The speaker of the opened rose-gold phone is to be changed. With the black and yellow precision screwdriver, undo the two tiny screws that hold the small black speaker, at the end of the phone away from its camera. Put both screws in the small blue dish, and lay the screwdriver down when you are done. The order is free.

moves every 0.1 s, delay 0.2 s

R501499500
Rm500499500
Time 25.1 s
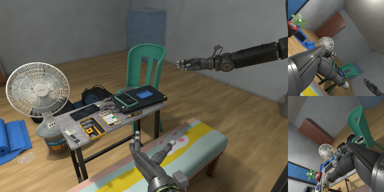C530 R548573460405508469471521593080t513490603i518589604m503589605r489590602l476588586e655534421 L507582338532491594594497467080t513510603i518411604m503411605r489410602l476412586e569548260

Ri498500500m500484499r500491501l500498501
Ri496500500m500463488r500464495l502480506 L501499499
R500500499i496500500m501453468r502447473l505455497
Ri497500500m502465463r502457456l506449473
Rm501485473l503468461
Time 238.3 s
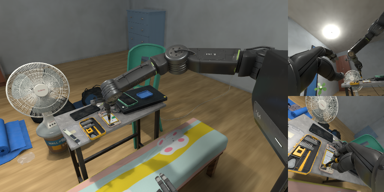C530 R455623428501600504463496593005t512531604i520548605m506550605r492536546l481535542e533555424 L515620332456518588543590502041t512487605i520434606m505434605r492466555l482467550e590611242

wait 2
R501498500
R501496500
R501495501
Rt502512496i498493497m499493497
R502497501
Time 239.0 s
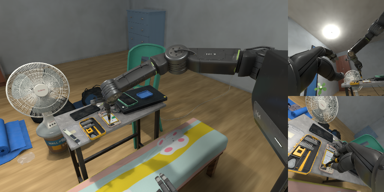C530 R455623428501600504463496593005t512530604i520548605m506550605r492536546l481535542e533555424 L515621332456518588543590502041t512487605i520434606m505434605r492466555l482467550e590611242

Rt503512496
hold
hold
hold
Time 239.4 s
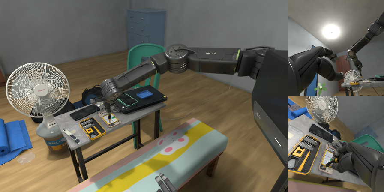C530 R455622428501600504463496593006t512530604i520548605m505549605r492536546l481535542e534555424 L515620332456518588543590502041t512487605i520434606m505434605r492466555l482467550e590611242

hold
hold
R501500500
R501501500
R500502499
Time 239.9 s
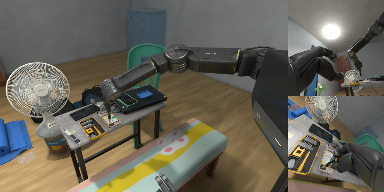C530 R455622428501600504463496593006t513530604i520548605m505549605r492536546l481535542e534555424 L515620332456518588543590502041t512487605i520434606m505434605r492466555l482467550e590611242

R500503500
R501503500
hold
Rt501514495i498492497
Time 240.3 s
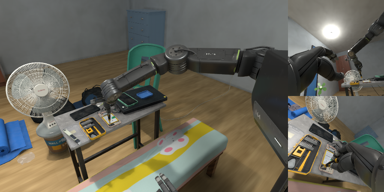C530 R455623428501600504463496593006t513530604i520548605m505549605r492536546l481535542e533555424 L515620332456518588543590502041t512487605i520434606m505434605r492466555l482467550e590611242

R501502500t501516494i498491497m500492497
Rt501518493i498490496m500491496
Ri498489496
hold
hold
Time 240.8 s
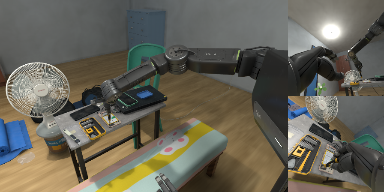C530 R455623428501600504463496593006t513530604i520548605m505549605r492536546l481535542e533556424 L515620332456518588543590502041t512487605i520434606m505434605r492466555l482467550e590611242

hold
hold
hold
R501501500500486500500e505492512
R502501500500472500500
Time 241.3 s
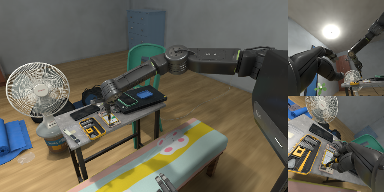C530 R455623428501600504463496593005t512530604i520548605m505549605r492536546l481535542e533556424 L515620332456518588543590502041t512487605i520434606m505434605r492466555l482467550e590611242

R502501501500461500500t503519493
R503501501500457500500
R503501501500455500500
R503501500500455500500e521495532
